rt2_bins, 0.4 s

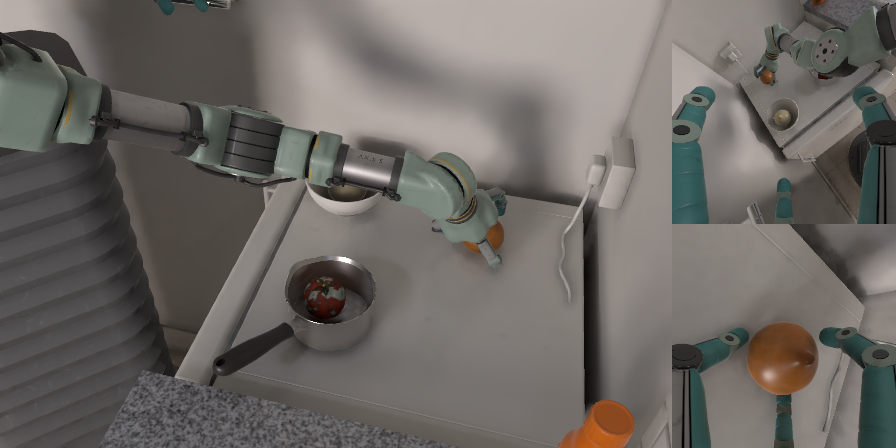R 717 -336 -27, 58 16 -80, 61 -73 30, 81, tips 0 -48 146, 42 24 146, -42 24 147. L 398 4 352, 39 -66 -65, -86 -51 1, 142, tips 0 82 147, 71 -41 147, -71 -41 147. Camera 103 -917 739, 36 64 -68, 87 -49 -1

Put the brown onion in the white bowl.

0 128 128 128 128 128 128 133 128 132 128 125 127 128 131 126 128 128 128 128 128 128 128 0 128 128 128 128 128 128 128 128 128
